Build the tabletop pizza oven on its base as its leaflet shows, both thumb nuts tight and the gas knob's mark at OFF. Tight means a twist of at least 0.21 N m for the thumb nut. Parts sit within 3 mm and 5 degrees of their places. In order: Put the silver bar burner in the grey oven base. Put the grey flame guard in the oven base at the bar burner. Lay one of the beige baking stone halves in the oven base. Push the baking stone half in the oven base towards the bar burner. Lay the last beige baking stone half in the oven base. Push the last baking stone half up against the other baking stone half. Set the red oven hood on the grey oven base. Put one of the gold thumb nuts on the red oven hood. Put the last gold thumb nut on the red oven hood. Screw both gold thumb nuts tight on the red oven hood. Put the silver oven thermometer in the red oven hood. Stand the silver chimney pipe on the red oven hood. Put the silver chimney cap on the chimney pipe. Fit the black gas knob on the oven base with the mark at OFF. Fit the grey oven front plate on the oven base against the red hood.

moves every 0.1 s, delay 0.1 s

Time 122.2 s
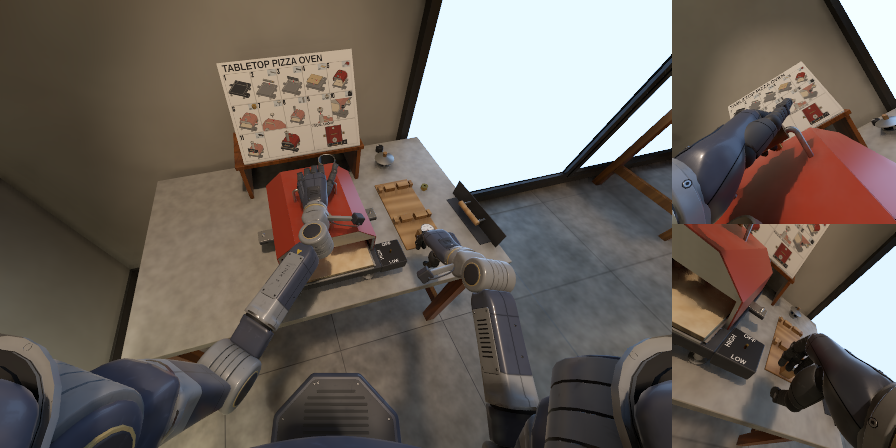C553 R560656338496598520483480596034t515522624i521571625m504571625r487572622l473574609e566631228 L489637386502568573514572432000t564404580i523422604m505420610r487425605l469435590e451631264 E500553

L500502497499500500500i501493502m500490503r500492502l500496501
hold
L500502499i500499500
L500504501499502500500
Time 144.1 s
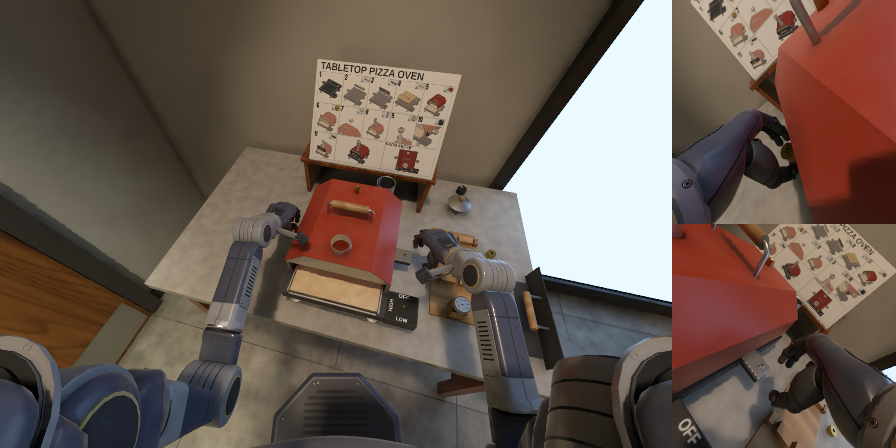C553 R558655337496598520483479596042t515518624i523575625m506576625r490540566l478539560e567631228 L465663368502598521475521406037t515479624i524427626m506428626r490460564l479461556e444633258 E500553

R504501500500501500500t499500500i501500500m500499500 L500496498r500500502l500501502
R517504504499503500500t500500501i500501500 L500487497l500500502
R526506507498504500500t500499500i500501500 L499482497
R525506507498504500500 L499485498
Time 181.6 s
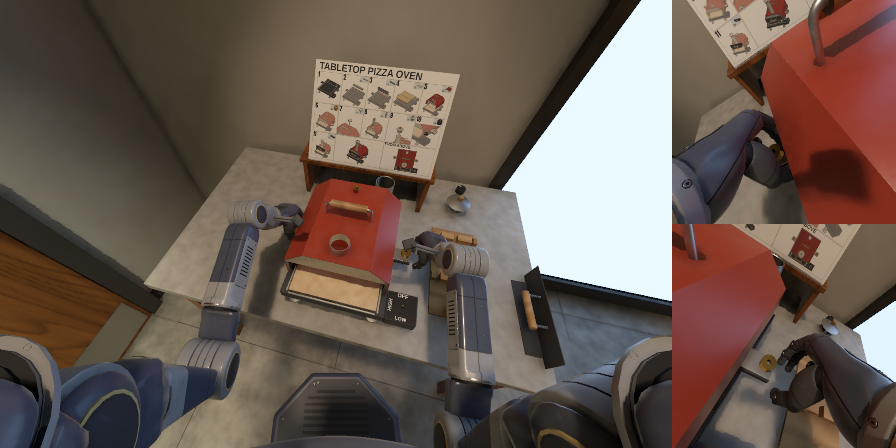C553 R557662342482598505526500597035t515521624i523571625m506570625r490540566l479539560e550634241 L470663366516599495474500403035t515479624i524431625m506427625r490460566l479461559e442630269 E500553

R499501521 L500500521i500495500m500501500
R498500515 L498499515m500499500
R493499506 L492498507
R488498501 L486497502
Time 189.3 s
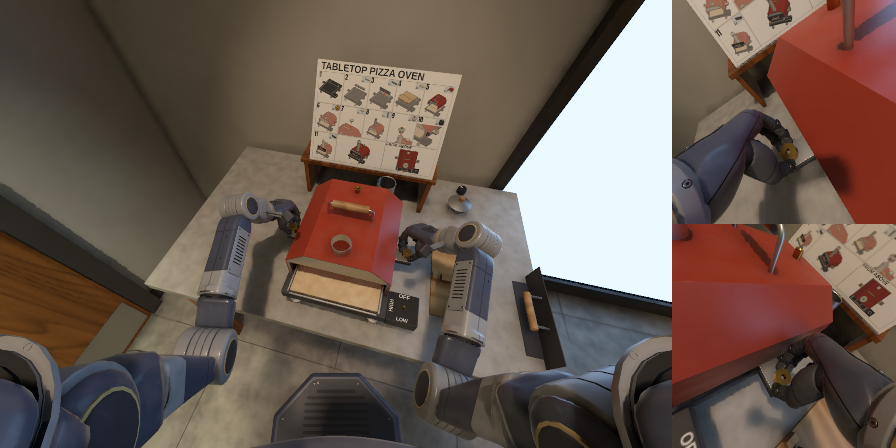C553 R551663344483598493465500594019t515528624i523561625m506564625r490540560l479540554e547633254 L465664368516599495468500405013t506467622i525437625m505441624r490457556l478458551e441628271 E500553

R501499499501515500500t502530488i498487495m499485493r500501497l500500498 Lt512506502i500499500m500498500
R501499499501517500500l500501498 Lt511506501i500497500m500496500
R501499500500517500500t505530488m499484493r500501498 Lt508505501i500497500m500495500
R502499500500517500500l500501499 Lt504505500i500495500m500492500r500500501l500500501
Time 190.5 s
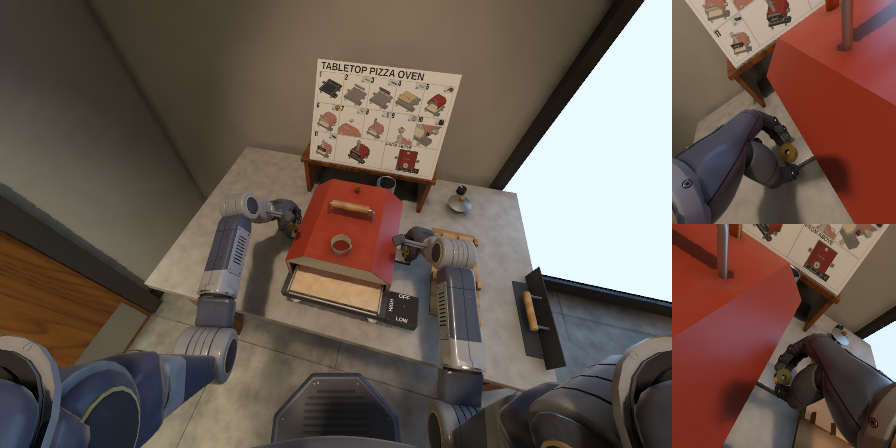C553 R551663345482598504522500598018t510529624i524559625m505565626r490543556l478542551e550634242 L465664368516599494467500406038t516480624i524427625m506427625r490459564l478460556e441628271 E500553

R501499500500507500500 Lr500500502l500500502
R501499500500506500500t513529488i497488495
R501499500500506500500
R502499500500507500500 Ll501501501
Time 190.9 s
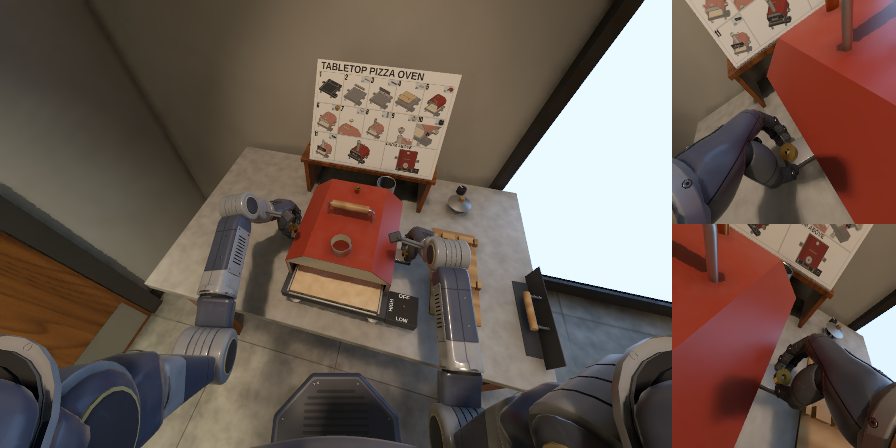C553 R550663345482598506530500595018t510529624i524559625m505565626r490543556l478542551e550634241 L465664368516599494467500406038t516480624i524427625m506427625r490459566l478460559e441628271 E500553

R502499499500507500500
R501499499500507500500t514530488
R501499500500507500500
R501499500500507500500t515530488
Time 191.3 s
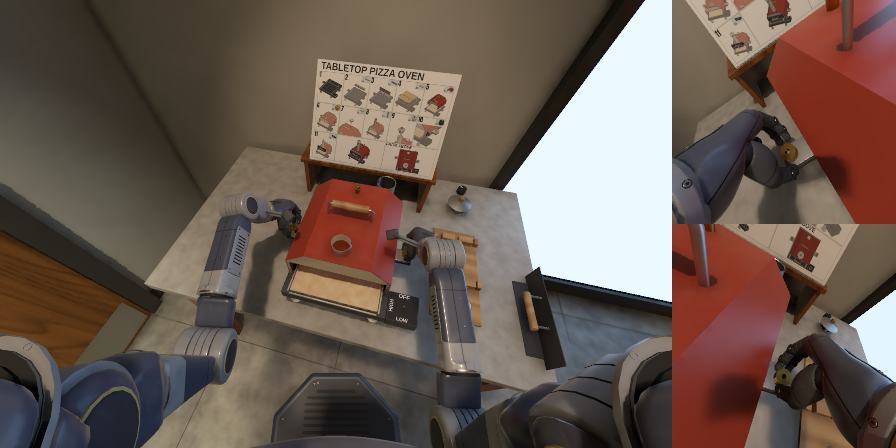C553 R551663345483598507539500592018t510529623i524559625m505565626r490543556l478542551e550634241 L465664368516599494467500406038t516480624i524427625m506427625r490459566l479461559e441628271 E500553

R501499500500506500500
R500500499500499500500
hold
R502499497t497519492i497489495m500481490
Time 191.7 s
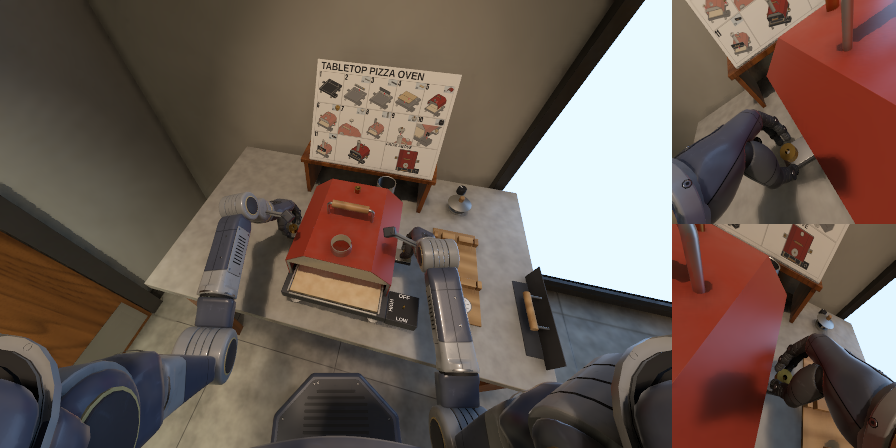C553 R550663345483598508541499591000t527549617i523556623m505562625r490543556l478542551e550634240 L465664368516599494467500406038t516480624i524427625m506427625r490459566l479461559e441628271 E500553

Rt492509497i498490497m501485494
hold
R500499498500500500500t492509496i499490496
R500499498
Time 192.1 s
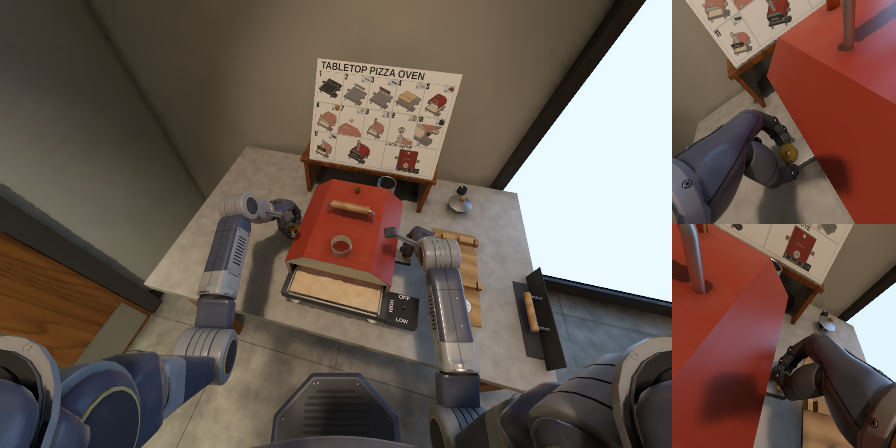C553 R550663345483598509541499591000t527549618i523555624m506562625r490543556l478542551e550634240 L465664367516599494467500406038t516480624i524427625m506427625r490459566l479461559e441628270 E500553

Rt492512495i498488496m499483493
Ri498489496
Rt496512495
Rt495508497i498493497m498486494r500500501
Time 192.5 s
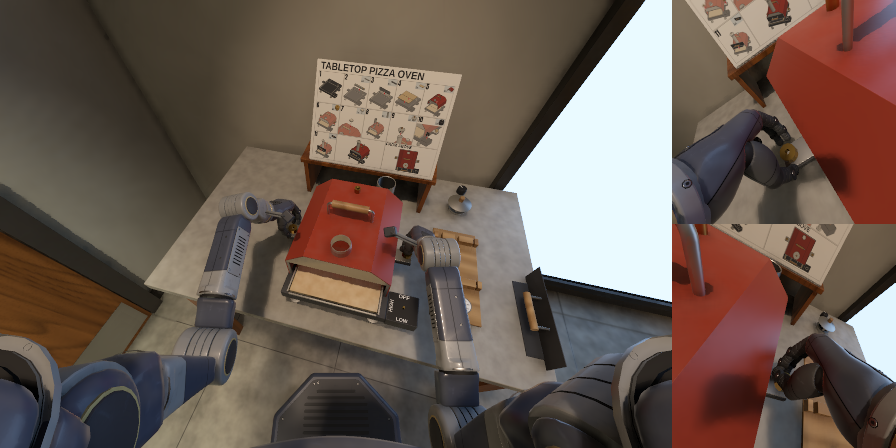C553 R550663346483598509541499591000t526550619i523553624m507560625r490543556l478542551e550634241 L465664367516599494467500406038t516480624i524427625m506427625r490459566l479461559e441628270 E500553

Rt493491503i500504500m499498498r500500503l501498503
Rt490475505i502516501m500510499r500498507l500499505
Rt490473506i501514501m501512500r500498508l501498507
Rt487467505i501514501m500513500l500499505
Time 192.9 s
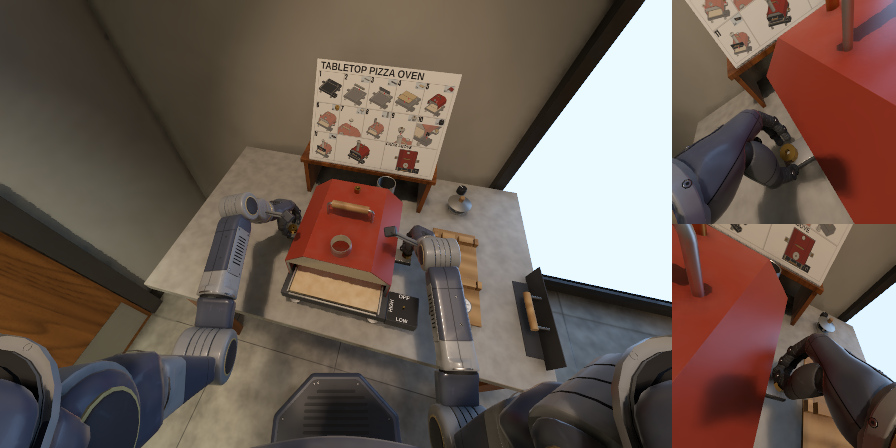C553 R550662346482598510541499591005t525544620i524563625m506565624r490541561l478540555e550634241 L465664368516599494467500406038t516480624i524427625m506427625r490459566l479461559e441628271 E500553

Rt487473502m500506501r500499503l501499503
Rt494489500i500504500m500502500l500500501
Rt500501500r500500501l500500501
Rt503506500
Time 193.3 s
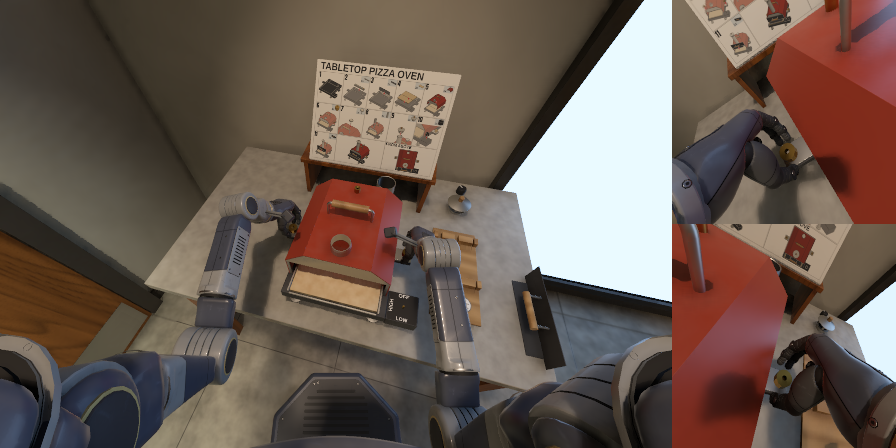C553 R550663345483598508541500591044t512514624i524573625m506574625r490540566l479539559e550634241 L465664368516599494467500406038t516480624i524427625m506427625r490459566l479461559e440628271 E500553

Rt503506500
hold
hold
R500499499500499500500
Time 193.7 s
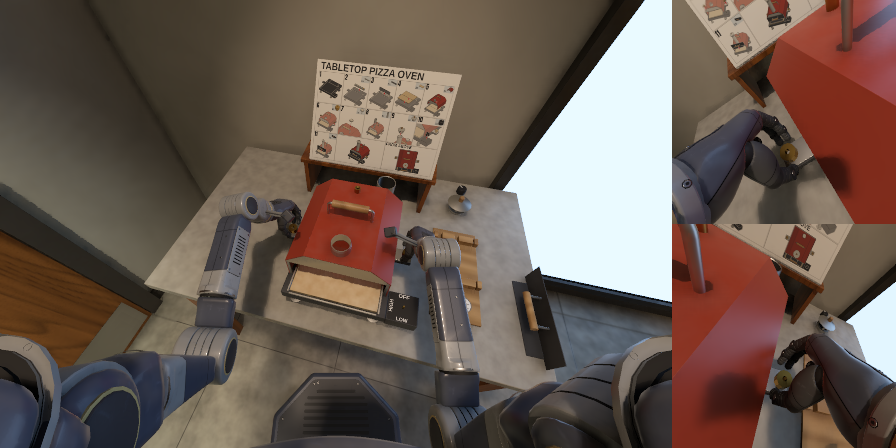C553 R550663345483598508541500591038t515520624i524573625m506574625r490540566l479539560e550634241 L465664368516599494467500406038t516480624i524427625m506427625r490459566l479461559e441628271 E500553

R501500497500495500500
R503500496499491499500
R504500496499487499500
R502499497500483500500
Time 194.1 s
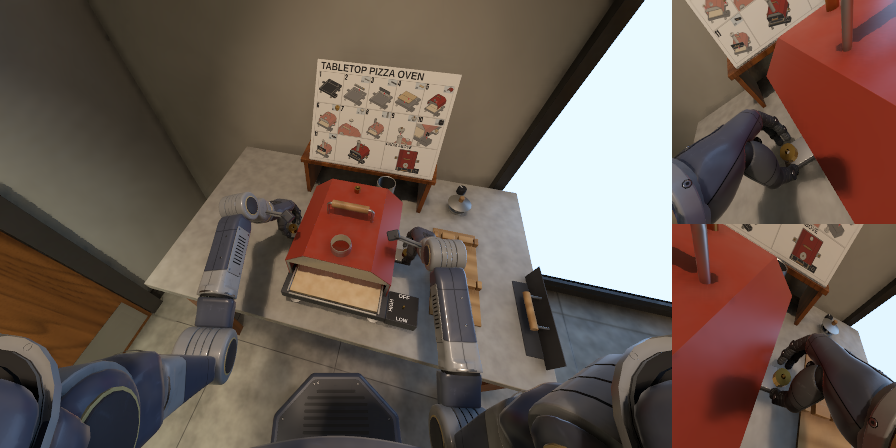C553 R551663344483598504526500597038t515520624i524573625m506574625r490540566l479539560e550634241 L465664368516599494467500406038t516480624i524427625m506427625r490459566l479461559e441628271 E500553

R502499498500483500500
R501499499500483500500
R500500499500483500500
R500500499500483500500
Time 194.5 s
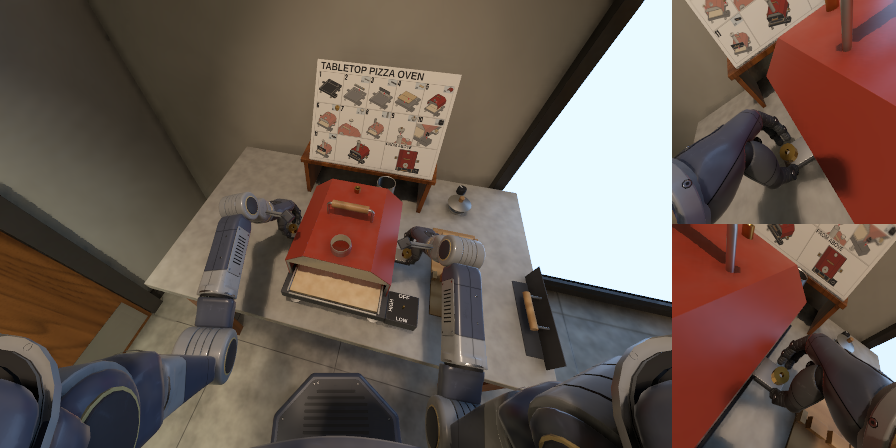C553 R552663344482598500503500600038t515520624i524573625m506574625r490540566l479539560e548634244 L465664368516599494467500406038t516480624i524427625m506427625r490459566l479461559e441628271 E500553

R500500499500483500500
R500500499500483500500
R500500500500484500500
R500500500500486500500
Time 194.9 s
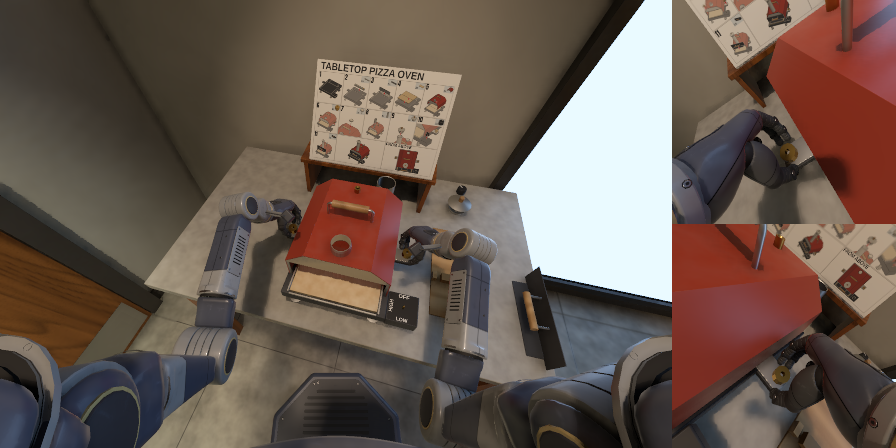C553 R552663343483598495477500597038t515520624i524573625m506574625r490540566l479539560e547633250 L465664368516599494467500406038t516480624i524427625m506427625r490459566l479461559e441628271 E500553

R500500499500489500500
R500500499500491500500
hold
hold
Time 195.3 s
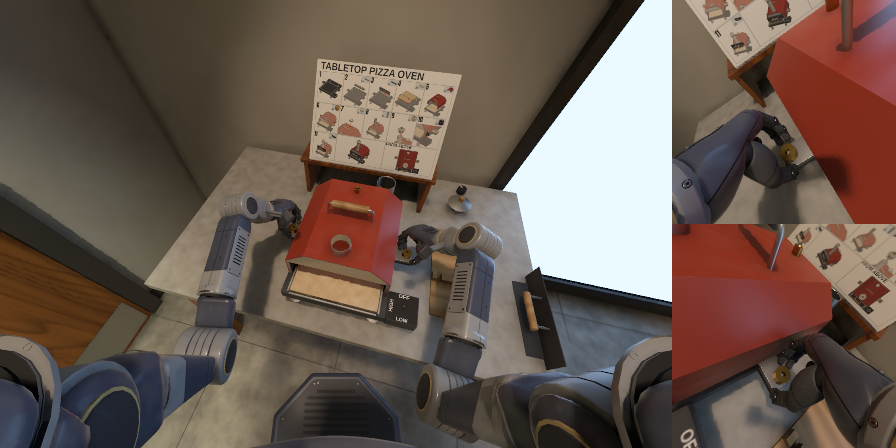C553 R552664343483598493464500593038t515520624i524573625m506574625r490540566l479539560e547633254 L465664368516599494467500406038t516480624i524427625m506427625r490459566l479461559e441628271 E500553

R500499499500500500500
hold
Rt500504500i500496500m500496500
R500499500i500495500m500495500
R499499501t500504500i500495500
Rt500504500i500495500m500495500
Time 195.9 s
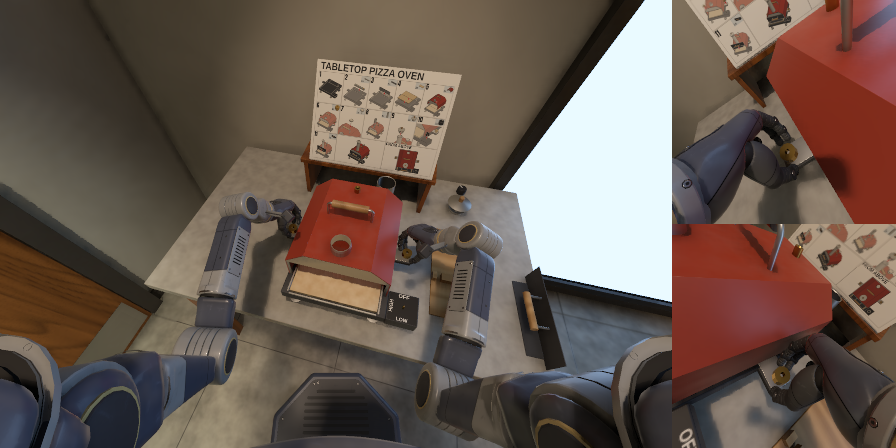C553 R552663344483598493464500593030t515524624i524568625m506569625r490540566l479539560e546633254 L465664368516599494467500406038t516480624i524427625m506427625r490459566l479461559e441628271 E500553

R500500500t500504500i500495500m500495500
Rt500504500i500495500m500495500
Rt500504500i500495500m500495500
R500499499t500505499i499498499m500498499
Rt501516495i498493497m499493497r500500498l500500498
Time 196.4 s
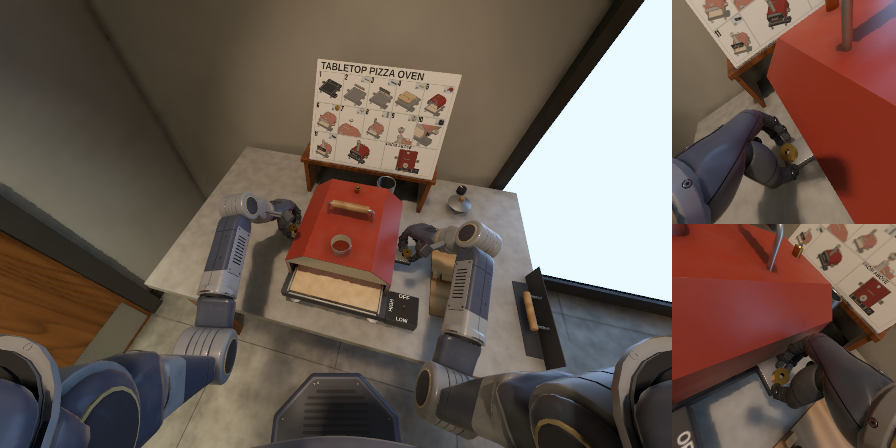C553 R552663344483598493464500593022t515527625i524564625m506565625r490540566l479539560e546633255 L465664368516599494467500406038t516480624i524427625m506427625r490459566l479461559e441628271 E500553

Rt502527490i498487495m499488494r500500497
Rt503530488i498485495m499486494l501500497
Ri498484495m500485494r500500497
Rr500500497l501501498
Rm500486494l500500498
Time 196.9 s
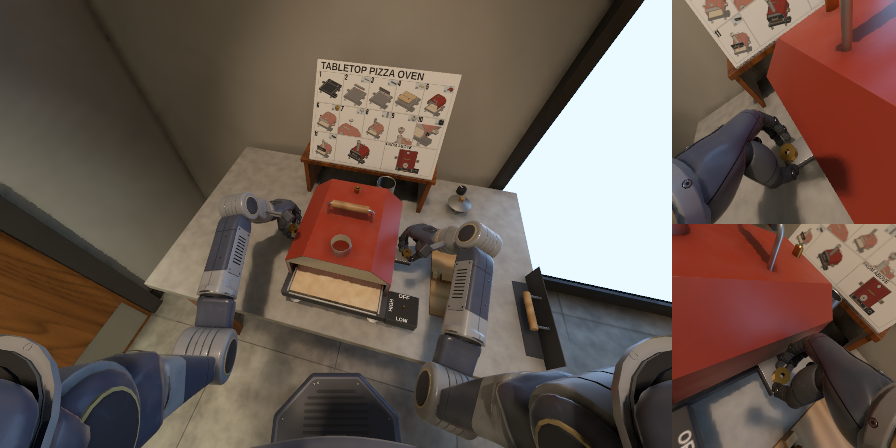C553 R552664344483598493464500593019t515529624i524563625m506563625r490540562l479540556e546633255 L465664368516599494467500406038t516480624i524427625m506427625r490459566l479461559e440628271 E500553

Rr500500497l500500498
hold
Rr500501497l500501498
hold
R499498500
Rr500501498l500501498
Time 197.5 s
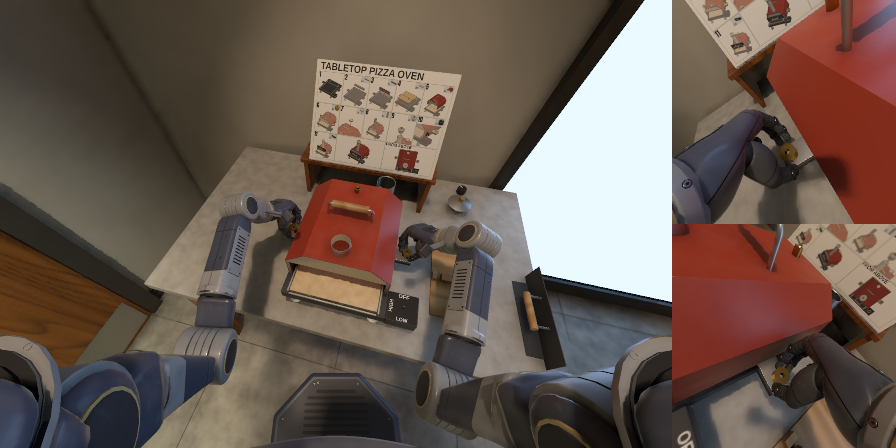C553 R551663344483598493464501593019t515529624i524562625m506563625r490542557l478541551e546633255 L465664368516599494467500406038t516480624i524427625m506427625r490459566l479461559e440628271 E500553

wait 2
R500498499500507500500t503530488r499501499
R500498499500514500500
R500498499501517500500
R500498499501517500500
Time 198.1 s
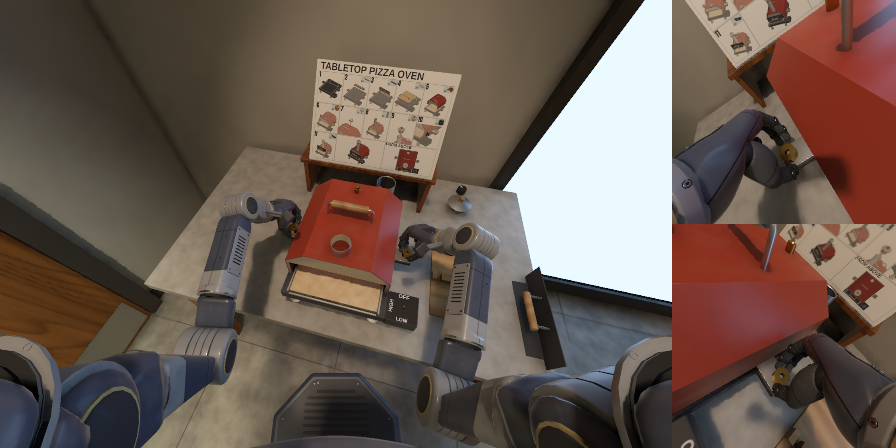C553 R551663344483598495477501597019t513529624i524562625m507564625r490542556l478541551e547633250 L465664368516599494467500406038t516480624i524427625m506427625r490459566l479461559e441628271 E500553

R500499499500517500500
R501499500500518500500t509529489i497487495m499484493
R502499500500518500500
R502499500500517500500t513529488
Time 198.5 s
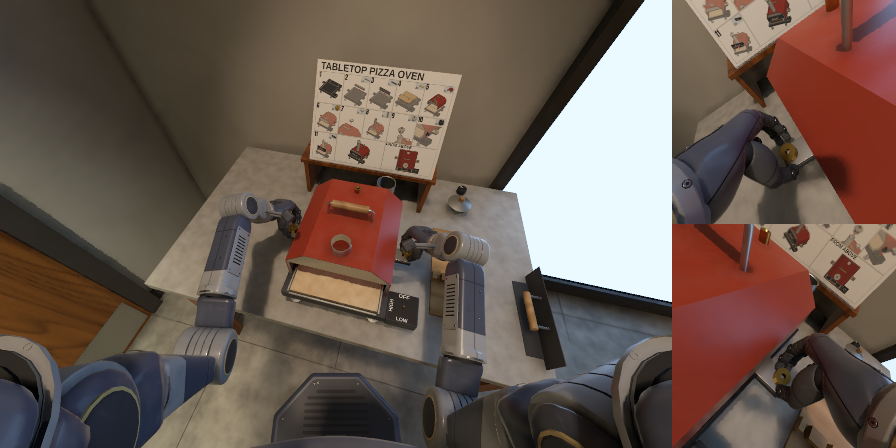C553 R551663344482598500503501600018t508530623i525560625m507565626r489542556l478541551e549634244 L465664368516599494467500406038t516480624i524427625m506427625r490459566l479461559e441628271 E500553

R502499500500513499500t515530488m498483492
R503499500500509499500
R503499500501507500500t518530488
R500500499500498500500
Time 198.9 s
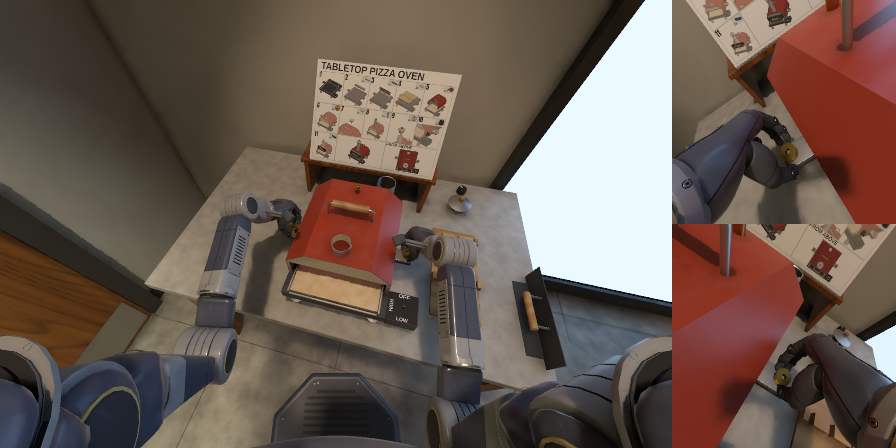C553 R551663344482598503520500598018t507529623i525560625m507565626r489542556l478541551e549634242 L465664368516599494467500406038t516480624i524427625m506427625r490459566l479461559e441628271 E500553

Rt519531488
Rt510530488m498482492
Rt501525490m498482492
Rt491515494i498490497m499485494
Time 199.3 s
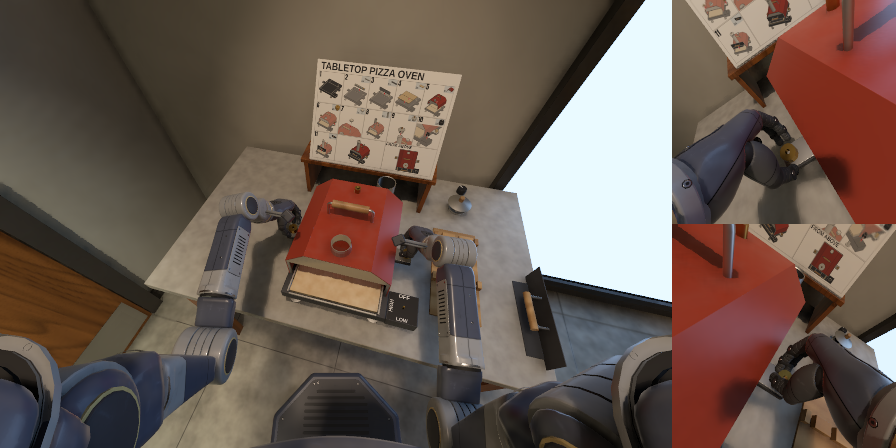C553 R550663345482598503516500599000t528550617i523555623m505561624r489542556l478541551e549634242 L465664368516599494467500406038t516480624i524427625m506427625r490459566l479461559e441628270 E500553

R500499497500500500500t491508497m500486494
Rt492509496i499489496m501486494
Rt493511495i499489496m500485494
R501501495i498488496
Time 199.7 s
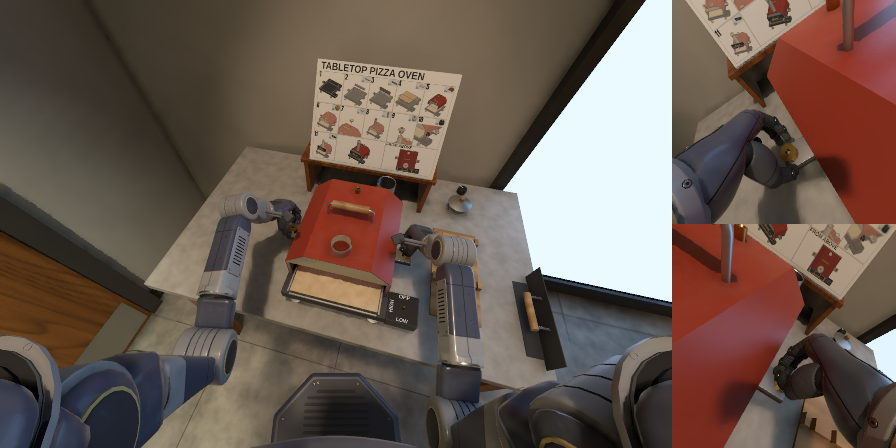C553 R550663346482598504516499599000t526550618i523554624m506559625r489542556l478541551e549634243 L465664368516599494467500406038t516480624i524427625m506427625r490459566l479461559e441628271 E500553

Rt494509496i498490496m499487494 Li500499500m500499500
Rt493496501i500500499m501496497r500500503l500499501
Rt490478505i501514501m501509499r500499504l501498506
Rt489472506i502519501m501512500r501498508l501498505
Rt488467506i501516501m500516500r500499504
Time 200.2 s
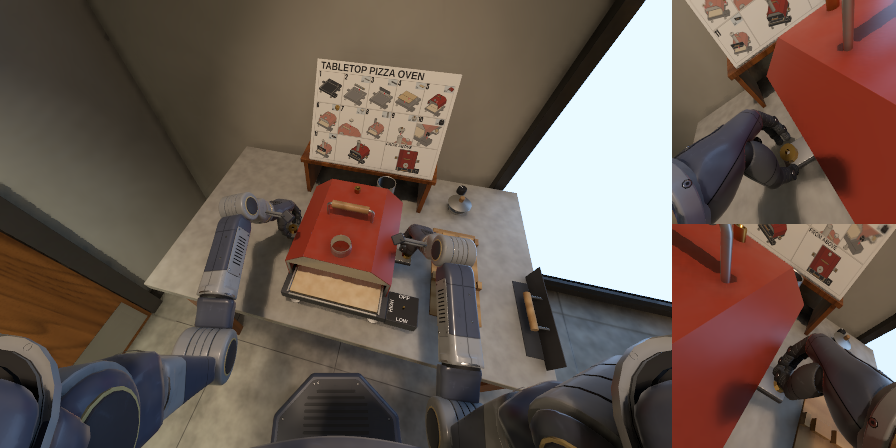C553 R549662346482598504516499599007t524543619i524566625m506566624r490541561l479539556e549634243 L465664368516599494467500406039t516480624i524426625m506426625r490459566l479461559e441628271 E500553

Rt487467505m500510501r500500502l500500502
Rt488474501i499503500m500504500r500500502
Rt498495500l500500502
Rt502506500r500500502l500500502
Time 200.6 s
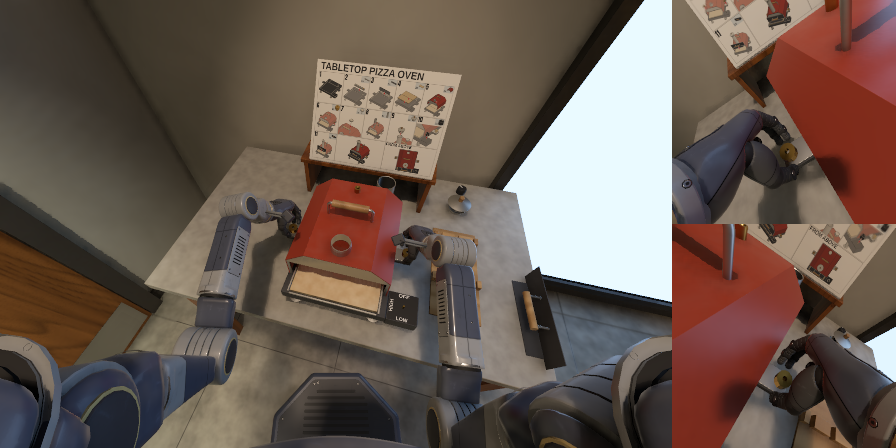C553 R550663345482598503516500599049t511510624i524574625m506575625r490541564l479539557e549634243 L465664368516599494467500406039t516480624i524426625m506426625r490459566l479461559e440628271 E500553

Rt504509500r500500502
hold
hold
R501495499 L500495499
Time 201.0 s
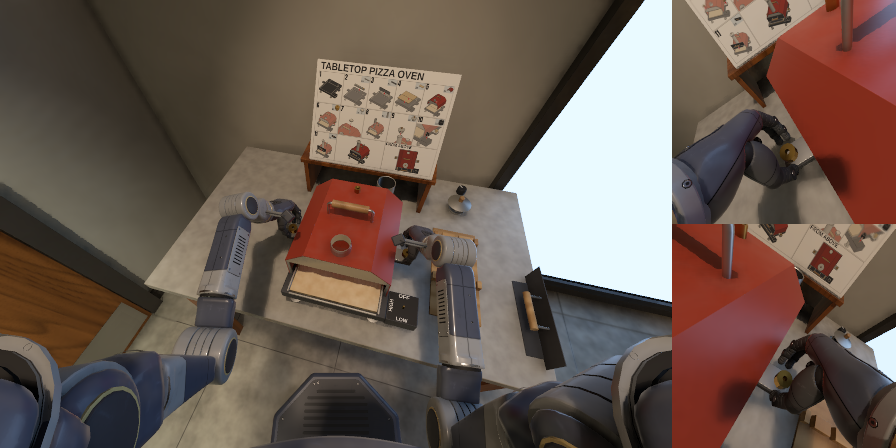C553 R550663345482598503516500599041t515518624i523574625m506575625r490541566l478539559e549634243 L465664368516599494467500406039t516480624i524426625m506426625r490459566l479461559e441628271 E500553

R503485498499500500500t500501500 L499486499
R507476495499499499500 L495478499501499501500
R514473487500496498500 L487477499504497502500
R521479478500492497500 L478483499507495503500
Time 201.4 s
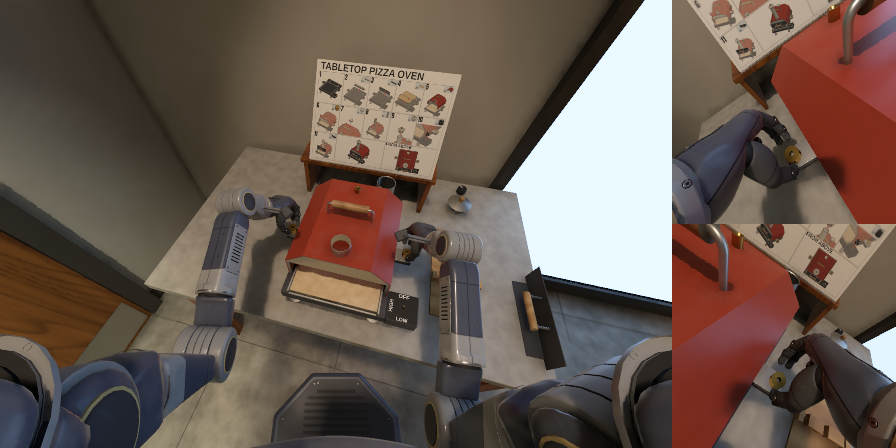C553 R554655342484599502514500599040t515519624i523574625m506575625r490541566l478539559e548634244 L462656368515599498469502405039t516480624i524426625m506426625r490459566l479461559e440628271 E500553

R528492471500490496500 L470494497509494504500
R532503467501489496500 L466502496510493505500
R532508465500488496500 L469502497510493504500
R532508466500489495500 L474501497509494504500
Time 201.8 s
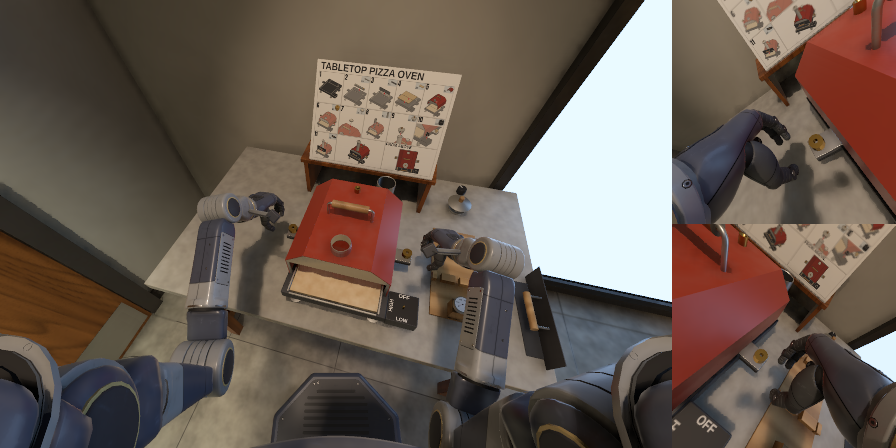C553 R565654330489599500499499600040t515519624i523574625m506575625r490541566l478539559e550634237 L450655368509599511477513403039t515480624i524426625m506426625r490459566l479461559e440631263 E500553

R531508467500489495500 L479501498507495503500
R530508468500489496500 L485500499504497502500
R528509471500490496500 L493500499502499501500
R524511476500491496500 L499500499
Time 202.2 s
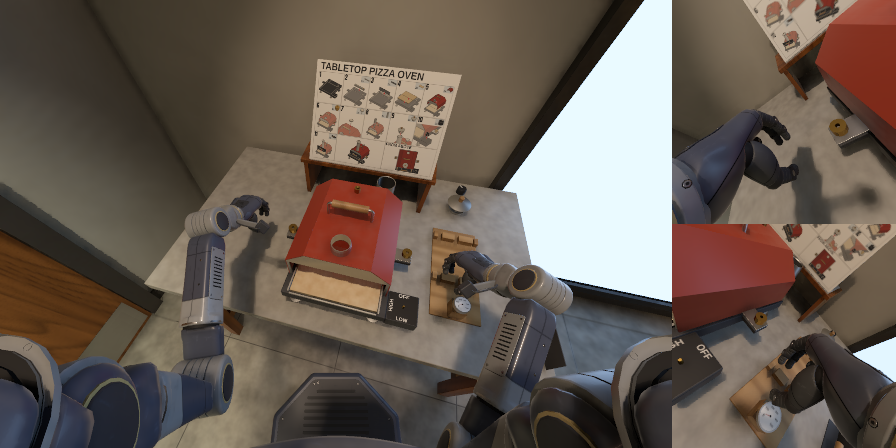C553 R579657316496600500483500599040t515519624i523574625m506575625r490541566l478539559e549633231 L441656368504598520483521404039t515480624i524426625m506426625r490459566l479461559e441632259 E500553

R517513482500493497500
R510511488500496498500
R504506494
hold
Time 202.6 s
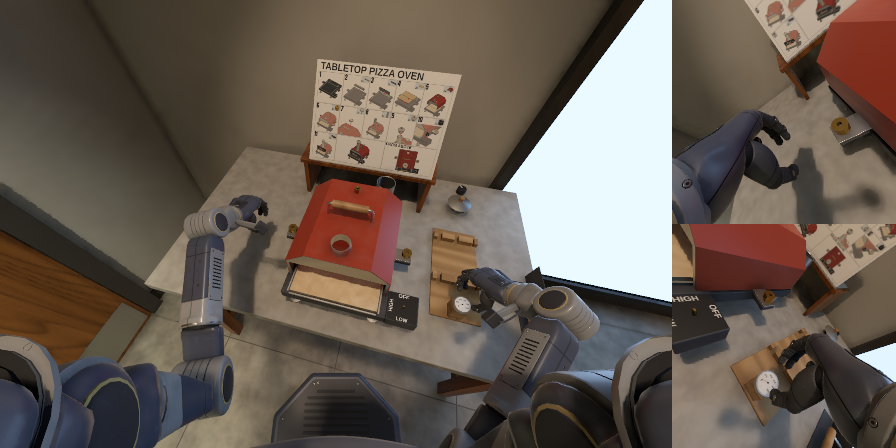C553 R586663309500600500474500597040t515519624i523574625m506575625r490541566l478539559e548633230 L442656368504598521483521404039t515480624i524426625m506426625r490459566l479461559e441632259 E500553

R500500499
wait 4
L499500499
hold
hold
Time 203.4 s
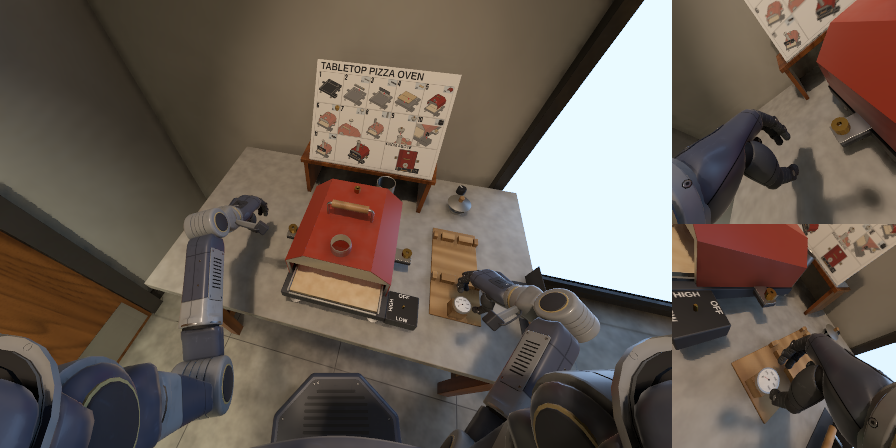C553 R586663309500600499474500597040t515519624i523574625m506575625r490541566l478539559e548633230 L441656368504598520483521404039t515480624i524426625m506426625r490459566l479461559e441632259 E500553

R500499499500499500500
Rt500497500i500504500m500503500
Rt500489500i500511500m500511500
hold
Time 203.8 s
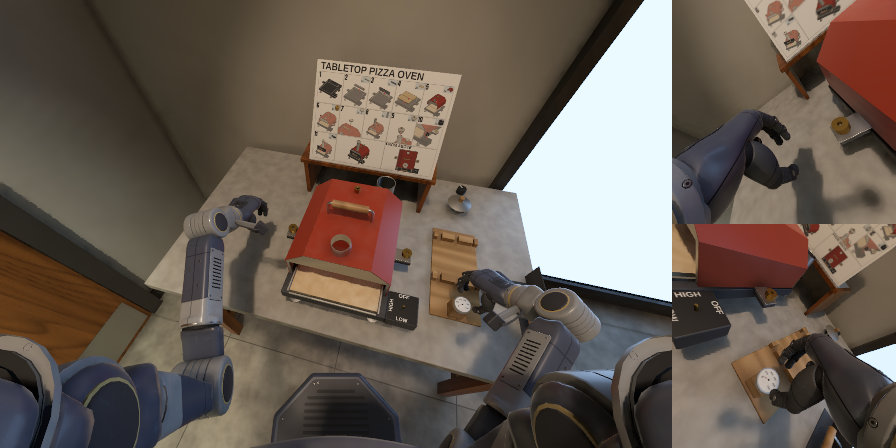C553 R586663309500600499474501596053t515513624i523581625m506581625r490541566l478539559e548633230 L441656368504598520483521404039t515480624i524426625m506426625r490459566l479461559e441632259 E500553

hold
hold
hold
R499500499
R499508499
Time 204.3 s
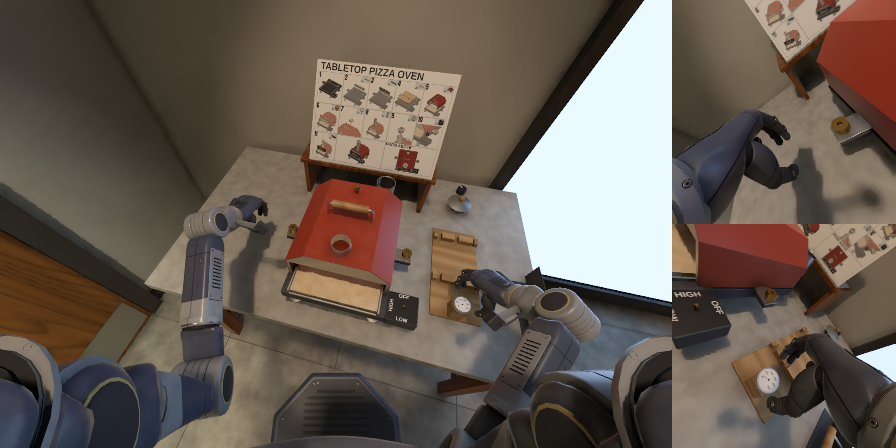C553 R586663309500600499474500596062t515508624i523585625m506585625r490541566l478539559e548633230 L441656368504598520483521404039t515480624i524426625m506426625r490459566l479461559e441632259 E500553

R498517498
R498521498
R499520498
R500513498
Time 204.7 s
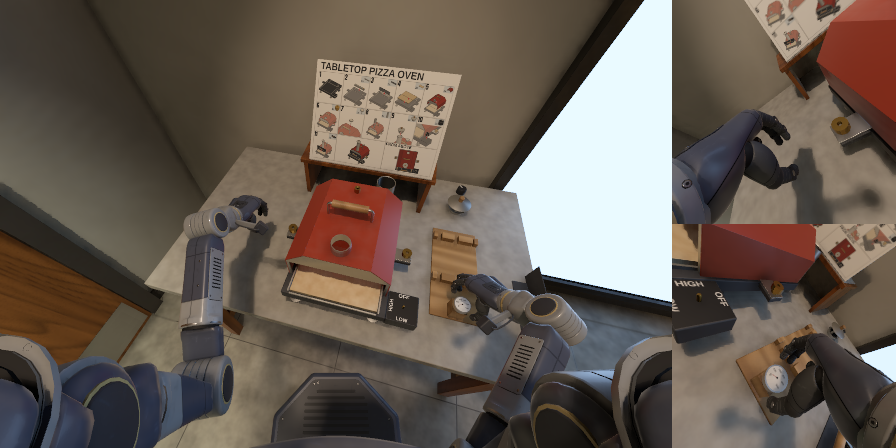C553 R585671309500600499474501596062t515508624i523585625m506585625r490541566l478539559e548632226 L441656368504598520483521404039t515480624i524426625m506426625r490459566l479461559e441632259 E500553

R500505498 L500499500
hold
hold
Rt500504500i500497500m500498500
Rt500506500i500494500m500495500
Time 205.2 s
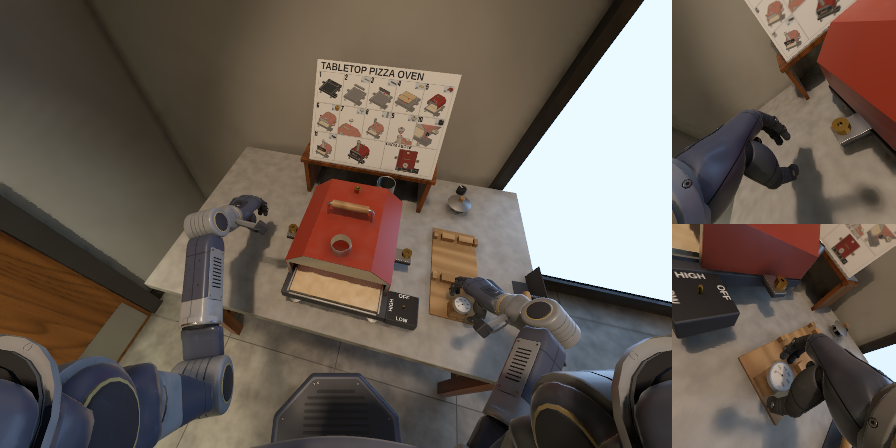C553 R585672309500600499474501596061t515509624i523584625m506585625r490541566l478539559e548632225 L441656368504598520483521404039t515480624i524426625m506426625r490459566l479461559e441632259 E500553

Rt500506500
Rt500505500i500495500m500495500
Rt500504500i500495500m500496500
Rt500504500i500495500m500495500
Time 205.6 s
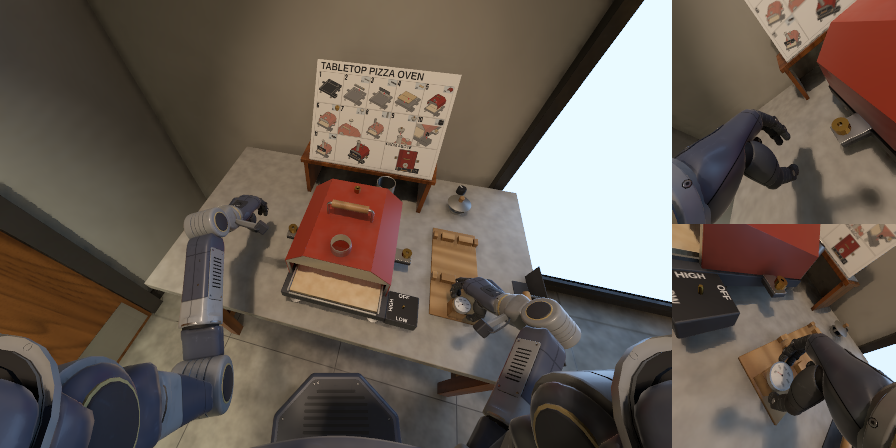C553 R585672309500600499474501596048t515516624i523577625m506579625r490541566l478539559e548632225 L441656368504598520483521404039t515480624i524426625m506426625r490459566l479461559e441632259 E500553

Rt500504500i500496500m500496500
Rt500504500i500499500m500496500
Ri500501500m500496500
Rt501507499i500496499r500500499
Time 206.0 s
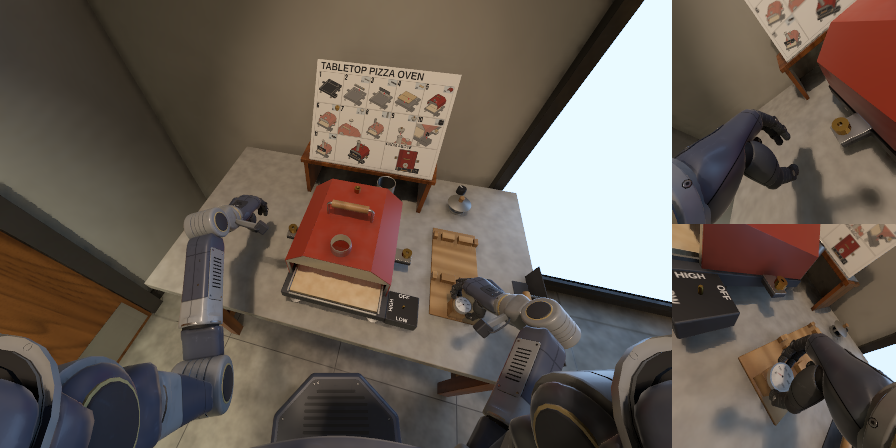C553 R585672309500600499474501596042t515518624i524576625m506575625r490541566l478539559e548632225 L441656368504598520483521404039t515480624i524426625m506426625r490459566l479461559e441632259 E500553

Rt501519496i499490498m500492497r500500497l501500498
Rt502530491i499485497m500486495
Rm500486495r500500497l501500497
Rt503530491i498484497m500484495r500500497
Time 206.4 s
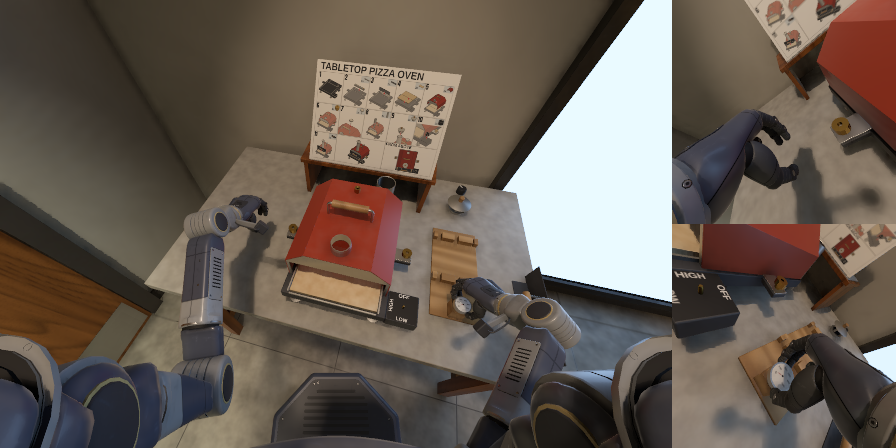C553 R585672309500600499474501596038t515521624i524574625m506575625r490541563l479539556e548632225 L441656368504598520483521404039t515480624i524426625m506426625r490459566l479461559e441632259 E500553

Rl500500498
Rr500500497l500500498
R500498500l500500498
R500489499
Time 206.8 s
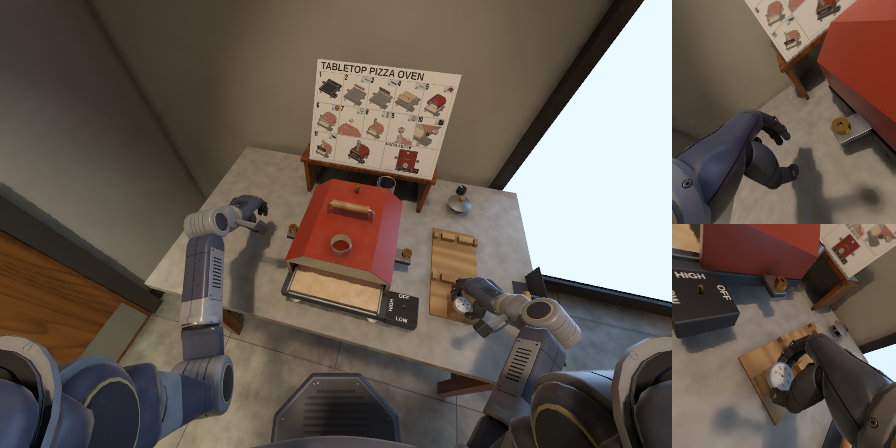C553 R585672309500600499474501596038t515521624i524573625m506574625r490540560l479539554e548632226 L441656368504598520483521404039t515480624i524426625m506426625r490459566l479461559e441632259 E500553

R500477499r500501497l500501498
R500471499
R499471501
R495466506r500501498l500501499
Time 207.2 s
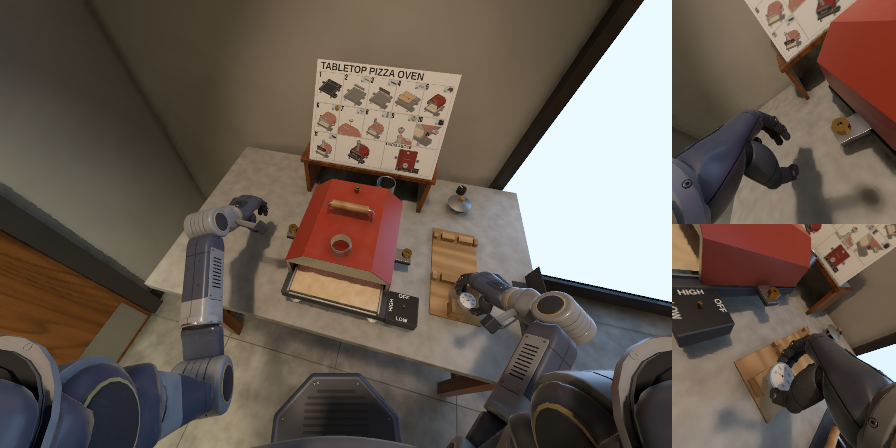C553 R585659309500600499474500596038t515521624i524573625m506574625r490541557l479540552e548633229 L441656368504598521483521404039t515480624i524426625m506426625r490459566l479461559e441632259 E500553

R491459511
R485458517
R478461521500499501500
R472465525
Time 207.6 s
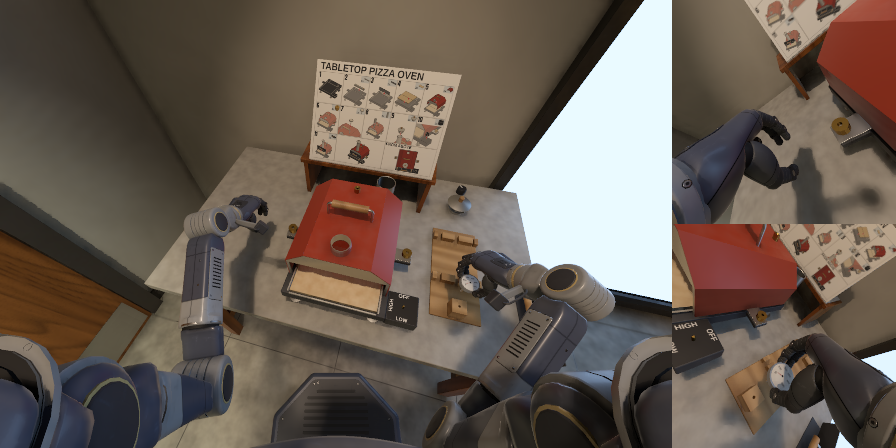C553 R577642318499600500473500596038t515521624i524573625m506574625r490542556l478541551e548634243 L441656368504598520483521404039t515480624i524426625m506426625r490459566l479461559e441632259 E500553

R469469528
R468471530
R468472531e489492540
R467474532
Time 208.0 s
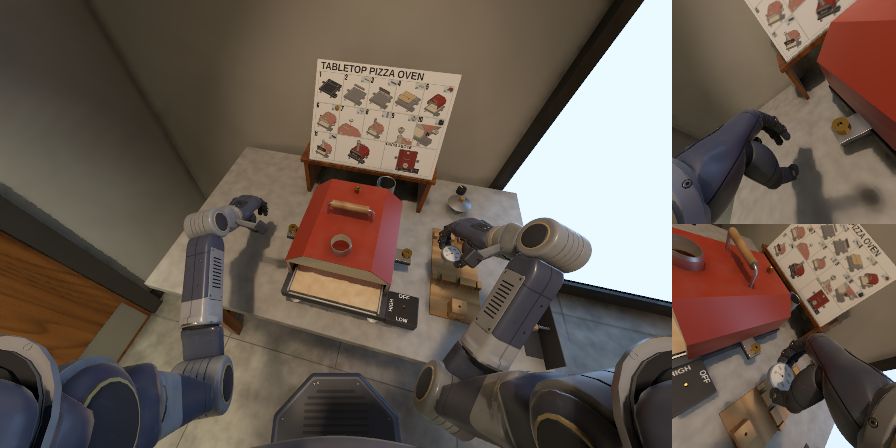C553 R565631330499600499473500596038t515521624i524573625m506574625r490542556l478541551e545632260 L441656368504598520483521404039t515480624i524426625m506426625r490459566l479461559e441632259 E500553

R466475533
R467476534
R467477534
R467476533
